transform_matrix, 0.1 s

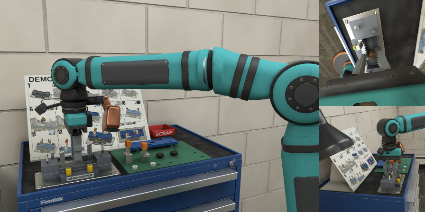R 588 352 55, 0 0 -100, 98 -19 0, 36. Camera -133 594 323, 79 -58 -18, -59 -81 1
matrix: 0.188 0.982 -0.004 0.588 0.982 -0.188 -0.003 0.352 -0.004 -0.003 -1.000 0.055; gripper: 0.036

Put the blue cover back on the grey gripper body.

matrix: 0.188 0.982 -0.003 0.589 0.982 -0.188 -0.003 0.352 -0.003 -0.002 -1.000 0.060
